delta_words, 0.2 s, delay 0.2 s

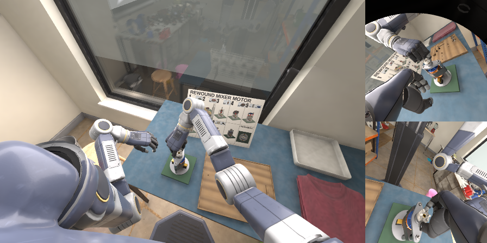R -18 593 296, 0 100 -1, -65 0 -76, 15, tips 15 25 124, 16 66 125, 6 45 62, -10 42 56, -22 42 51. L -159 611 318, 20 98 3, -97 21 -13, 19, tips 15 -30 125, 21 -64 125, 4 -65 126, -12 -65 122, -28 -67 109. Base. Camera 765, 0 77 63, 100 0 0

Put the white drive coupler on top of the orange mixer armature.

R right 1 down 3 near 1 close 15t501513497i502487496m500499501r500500500l500500500 L right 0t500500500i500500500m500500501r500500500l500500500 B500500500
